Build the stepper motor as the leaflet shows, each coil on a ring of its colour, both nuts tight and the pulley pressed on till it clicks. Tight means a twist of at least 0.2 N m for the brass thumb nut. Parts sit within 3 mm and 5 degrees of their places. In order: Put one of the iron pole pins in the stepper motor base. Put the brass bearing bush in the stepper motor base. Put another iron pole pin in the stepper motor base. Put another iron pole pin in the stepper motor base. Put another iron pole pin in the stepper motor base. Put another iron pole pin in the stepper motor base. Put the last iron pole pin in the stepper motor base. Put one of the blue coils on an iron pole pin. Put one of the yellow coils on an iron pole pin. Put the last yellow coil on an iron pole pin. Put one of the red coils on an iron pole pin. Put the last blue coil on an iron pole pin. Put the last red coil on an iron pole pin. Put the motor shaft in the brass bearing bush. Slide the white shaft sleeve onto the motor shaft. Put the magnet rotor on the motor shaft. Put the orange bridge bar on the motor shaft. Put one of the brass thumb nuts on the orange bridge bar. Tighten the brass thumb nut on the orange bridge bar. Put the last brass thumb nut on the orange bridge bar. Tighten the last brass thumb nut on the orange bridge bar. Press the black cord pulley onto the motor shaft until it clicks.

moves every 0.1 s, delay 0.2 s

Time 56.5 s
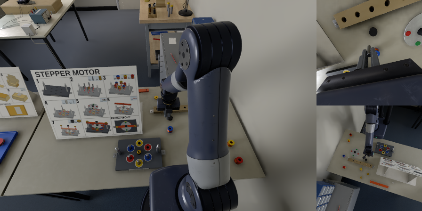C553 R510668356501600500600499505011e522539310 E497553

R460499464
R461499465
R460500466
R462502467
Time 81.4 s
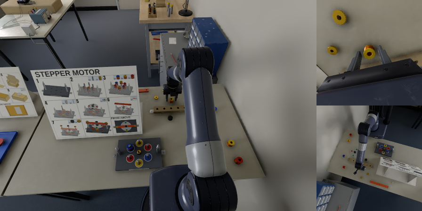C553 R524686402500600500600500506047e529568340 E497553

hold
hold
hold
hold
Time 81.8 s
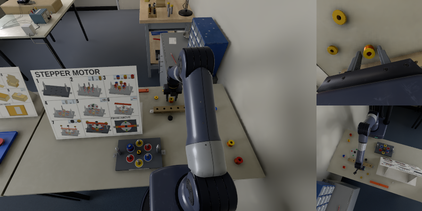C553 R524686402500600500600500506036e529568340 E497553

hold
R500498499
R500489498
R499479495500500500490
R496471482
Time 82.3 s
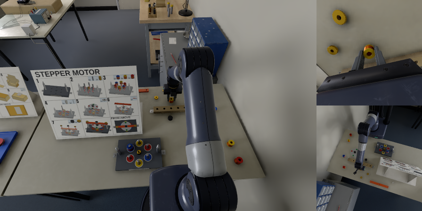C553 R524685401500600500600500506030e529567340 E497553

R493471468
R490479456
R488488450
R487492448
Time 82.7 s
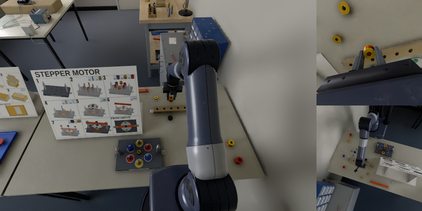C553 R522674392500600500600500505030e528554330 E497553

R486492448
R483492448
R479492451
R474492453
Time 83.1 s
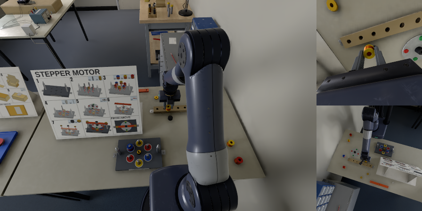C553 R515671370500600500600500506030e524543318 E497553

R471492456
R468492459
R465493462
R463493464
